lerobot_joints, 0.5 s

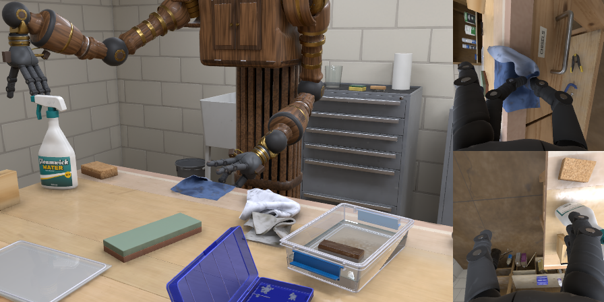R joints 51 23 62 16 -115 -102, 661 -453 255, 0 0 -100, 0 100 0, 126, tips 0 -75 145, 23 74 147, 0 74 147, -23 74 147. L joints -29 -7 101 51 -28 -56, 426 107 -22, 78 -38 -50, -54 1 -84, 0, tips 0 8 144, 23 -93 137, 0 -10 146, -23 -88 140. Torso joints 941. Camera 1570 800 436, -83 -49 -25, -51 86 -1
{"right_j1.pos": 51.4, "right_j2.pos": 23.3, "right_j3.pos": 62.0, "right_j4.pos": 15.8, "right_j5.pos": -114.9, "right_j6.pos": -101.8, "right_grip.pos": 100, "right_thumb_x.pos": 0.0, "right_thumb_y.pos": -75.3, "right_thumb_z.pos": 145.1, "right_index_x.pos": 23.0, "right_index_y.pos": 73.6, "right_index_z.pos": 146.7, "right_middle_x.pos": 0.0, "right_middle_y.pos": 73.6, "right_middle_z.pos": 146.7, "right_ring_x.pos": -23.0, "right_ring_y.pos": 73.6, "right_ring_z.pos": 146.7, "left_j1.pos": -28.7, "left_j2.pos": -7.5, "left_j3.pos": 101.3, "left_j4.pos": 51.4, "left_j5.pos": -27.8, "left_j6.pos": -56.5, "left_grip.pos": 0, "left_thumb_x.pos": 0.0, "left_thumb_y.pos": 8.2, "left_thumb_z.pos": 144.2, "left_index_x.pos": 23.0, "left_index_y.pos": -92.9, "left_index_z.pos": 137.2, "left_middle_x.pos": 0.0, "left_middle_y.pos": -10.0, "left_middle_z.pos": 145.7, "left_ring_x.pos": -23.0, "left_ring_y.pos": -87.7, "left_ring_z.pos": 140.2, "t1.pos": 941.0}

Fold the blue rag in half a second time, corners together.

{"right_j1.pos": 51.4, "right_j2.pos": 23.3, "right_j3.pos": 62.0, "right_j4.pos": 15.8, "right_j5.pos": -114.9, "right_j6.pos": -101.8, "right_grip.pos": 100, "right_thumb_x.pos": 0.0, "right_thumb_y.pos": -75.3, "right_thumb_z.pos": 145.1, "right_index_x.pos": 23.0, "right_index_y.pos": 73.6, "right_index_z.pos": 146.8, "right_middle_x.pos": 0.0, "right_middle_y.pos": 73.6, "right_middle_z.pos": 146.8, "right_ring_x.pos": -23.0, "right_ring_y.pos": 73.6, "right_ring_z.pos": 146.8, "left_j1.pos": -28.6, "left_j2.pos": -7.4, "left_j3.pos": 101.3, "left_j4.pos": 51.4, "left_j5.pos": -27.8, "left_j6.pos": -56.5, "left_grip.pos": 14, "left_thumb_x.pos": 0.0, "left_thumb_y.pos": 18.9, "left_thumb_z.pos": 144.9, "left_index_x.pos": 23.0, "left_index_y.pos": -102.3, "left_index_z.pos": 129.4, "left_middle_x.pos": 0.0, "left_middle_y.pos": -17.0, "left_middle_z.pos": 146.6, "left_ring_x.pos": -23.0, "left_ring_y.pos": -102.5, "left_ring_z.pos": 129.5, "t1.pos": 941.0}
